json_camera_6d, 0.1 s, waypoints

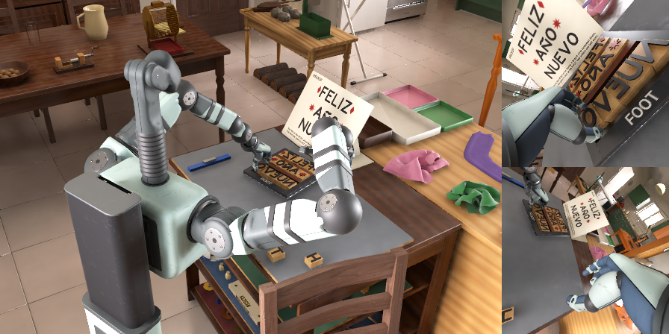R 234 28 1460, 0 83 56, 38 -51 77, 28, tips 12 11 104, 12 68 105, 5 37 63, -8 34 56. L 38 -3 1923, -5 80 59, -72 39 -58, 24, tips 12 -14 104, 12 -64 106, 5 -38 53, -8 -35 47. Base. Camera 1108, 0 -83 -55
{"right": {"position": [0.234, 0.028, 1.460], "rotation": [-0.926, -0.213, 0.312, 0.378, -0.513, 0.771], "gripper": 0.028, "thumb": [0.012, 0.011, 0.104], "index": [0.012, 0.068, 0.105], "middle": [0.005, 0.037, 0.063], "ring": [-0.008, 0.034, 0.056]}, "left": {"position": [0.038, -0.003, 1.923], "rotation": [0.697, 0.455, -0.554, -0.715, 0.386, -0.582], "gripper": 0.024, "thumb": [0.012, -0.014, 0.104], "index": [0.012, -0.064, 0.106], "middle": [0.005, -0.038, 0.053], "ring": [-0.008, -0.035, 0.047]}, "base": [0.000, 0.000, 0.000]}

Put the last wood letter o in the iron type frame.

{"right": {"position": [0.234, 0.028, 1.460], "rotation": [-0.920, -0.219, 0.325, 0.392, -0.508, 0.767], "gripper": 0.029, "thumb": [0.012, 0.011, 0.104], "index": [0.012, 0.068, 0.105], "middle": [0.005, 0.037, 0.062], "ring": [-0.008, 0.034, 0.055]}, "left": {"position": [0.037, 0.001, 1.926], "rotation": [0.698, 0.422, -0.578, -0.716, 0.389, -0.580], "gripper": 0.010, "thumb": [0.013, -0.027, 0.102], "index": [0.014, -0.050, 0.103], "middle": [0.006, -0.038, 0.053], "ring": [-0.008, -0.034, 0.048]}, "base": [0.000, 0.000, 0.001]}
